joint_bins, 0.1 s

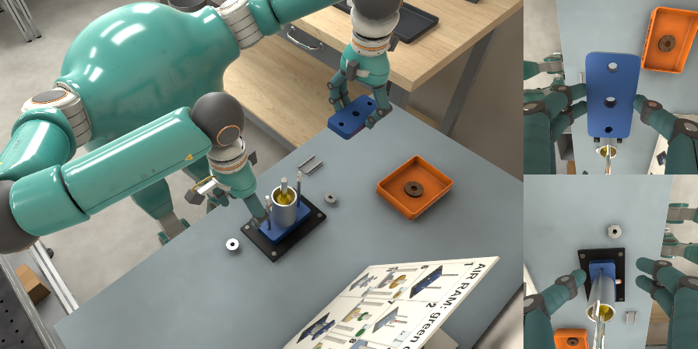R joints 136 62 -75 105 114 -94 -104, 461 -78 123, 0 7 -100, -100 0 0, 57, tips 0 -37 145, 12 37 147, -12 37 147. L joints 145 75 -81 99 -61 104 59, 478 197 187, 0 0 -100, 100 0 0, 48, tips 0 33 145, 12 -32 146, -12 -32 146. Torso joints 330. Base. Camera 807 -303 749, -48 38 -79, 66 75 -4

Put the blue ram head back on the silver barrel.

121 136 127 138 124 135 127 118 128 128 128 128 128 128 128 128 128 131 116 128 123 130 127 135 67 128 128 128 128 128 128 128 128 128 127 128 128 128
